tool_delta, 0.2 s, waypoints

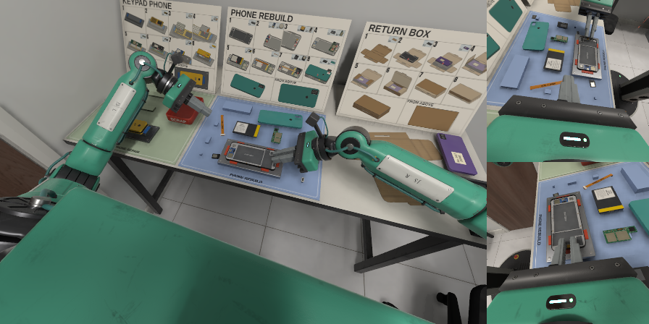R 102 497 372, -78 59 22, 27 0 96, 10. L -115 435 505, 79 57 -22, -27 0 -96, 0. Base. Camera 533, 0 81 58, 100 0 0

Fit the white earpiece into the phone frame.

R503500497 L500500500500500500501 B500500500
